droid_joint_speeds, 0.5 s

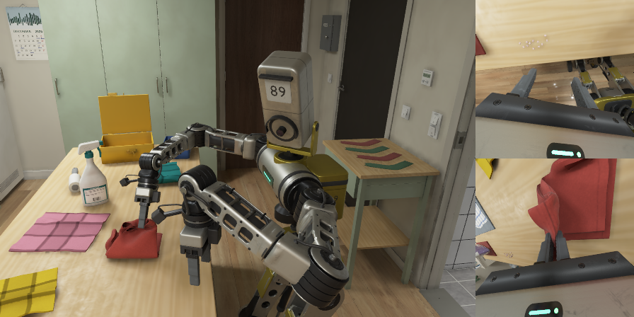R joints 94 40 -94 95 -81 60 -115, 510 -82 96, 19 43 -88, -16 -87 -46, 8. L joints 103 71 -74 112 105 -115 21, 359 329 222, 0 0 -100, -40 -92 0, 70. Torso joints 422. Base. Camera 415 982 746, -19 -91 -37, -98 20 1

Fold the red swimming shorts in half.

[-0.23, 0.30, 0.10, 0.08, 0.16, -0.23, -0.33, 0.96, 0.00, 0.00, 0.00, 0.00, 0.00, 0.00, 0.00, 0.37, 0.000, 0.000, 0.000, 0.000]
